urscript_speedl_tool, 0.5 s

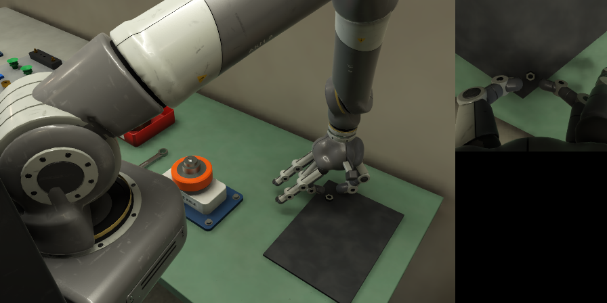R 234 695 684, 0 100 0, -100 0 -3, 28, tips 0 -27 158, 30 125 157, 0 24 160, -30 125 157. Base. Camera 727, -1 63 77, 100 2 0

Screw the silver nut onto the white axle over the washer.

speedl(in_tool([0.001, 0.000, 0.034, 0.00, 0.00, 0.00]), a=5)
rq_move(208)
set_thumb([0.000, 0.000, 0.000])
set_index([0.000, 0.000, 0.000])
set_middle([0.000, 0.000, 0.000])
set_ring([0.000, 0.000, 0.000])
set_base([0.000, 0.000, 0.000])
